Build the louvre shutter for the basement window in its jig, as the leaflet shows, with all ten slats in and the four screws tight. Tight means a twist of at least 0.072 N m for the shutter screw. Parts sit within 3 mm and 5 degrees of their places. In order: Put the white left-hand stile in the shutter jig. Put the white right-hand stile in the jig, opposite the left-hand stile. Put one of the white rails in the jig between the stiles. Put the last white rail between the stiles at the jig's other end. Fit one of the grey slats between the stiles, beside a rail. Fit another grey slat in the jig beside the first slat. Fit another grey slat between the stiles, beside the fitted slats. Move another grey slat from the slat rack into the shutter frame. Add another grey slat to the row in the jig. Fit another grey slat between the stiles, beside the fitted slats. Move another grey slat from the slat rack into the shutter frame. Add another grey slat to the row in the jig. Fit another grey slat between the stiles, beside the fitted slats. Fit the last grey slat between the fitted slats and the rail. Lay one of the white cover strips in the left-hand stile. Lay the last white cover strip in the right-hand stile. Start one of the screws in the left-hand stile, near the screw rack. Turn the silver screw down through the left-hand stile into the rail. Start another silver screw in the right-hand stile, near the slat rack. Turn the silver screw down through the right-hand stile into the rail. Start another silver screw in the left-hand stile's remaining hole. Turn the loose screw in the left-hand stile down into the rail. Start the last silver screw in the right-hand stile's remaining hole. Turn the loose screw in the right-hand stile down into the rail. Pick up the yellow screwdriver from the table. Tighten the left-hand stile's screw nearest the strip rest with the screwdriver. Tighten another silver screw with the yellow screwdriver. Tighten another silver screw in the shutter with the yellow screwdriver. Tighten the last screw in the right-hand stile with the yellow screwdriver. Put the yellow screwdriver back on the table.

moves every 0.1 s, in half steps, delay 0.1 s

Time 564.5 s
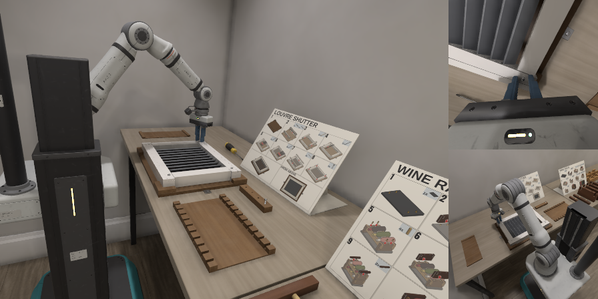C518 R478590564500600500419500559017e418479516

hold
R500500500500496500500
R500500500500476500500
R500500500500452500500
R500500502500422500500
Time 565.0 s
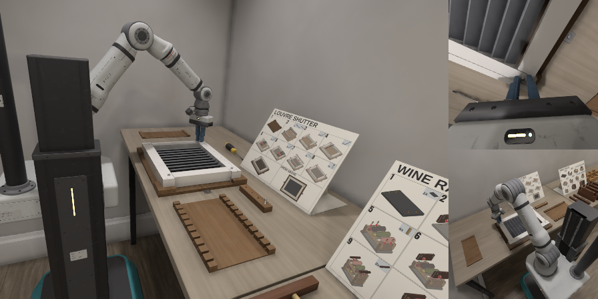C518 R478590564500600500413500549015e418479516

R500500502500400500500
R500500500500390500500
R500498498500386500500
R500498498500386500500
R500500500500386500500
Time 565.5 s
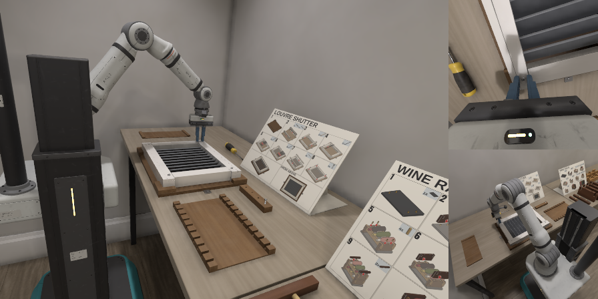C518 R478590564500600500408500461015e418479516

R500500500500386500500
R500500500500386500500
R500500500500386500500
R500500500500386500500
R500500500500386500500
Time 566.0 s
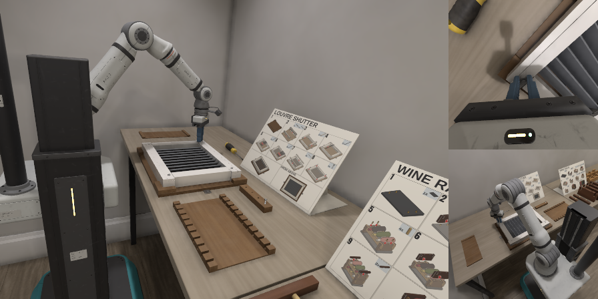C518 R478590563500600500485500401015e418479516

R500500500500386500500
R500500500500386500500
R500500500500384500500
R500500500500384500500
R500500500500386500500
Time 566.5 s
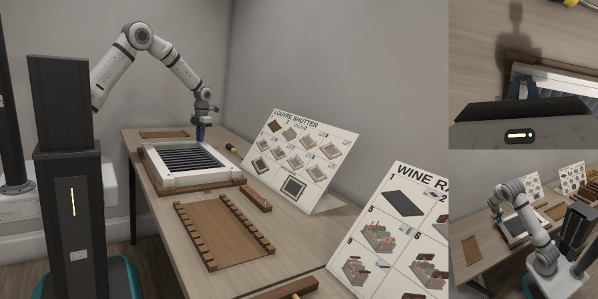C518 R479590563500600501577500436015e418479516

R500500500500386500500
R500498500500386500500
R500498500500386498500
R500500500500386498500
R500500500500386500500
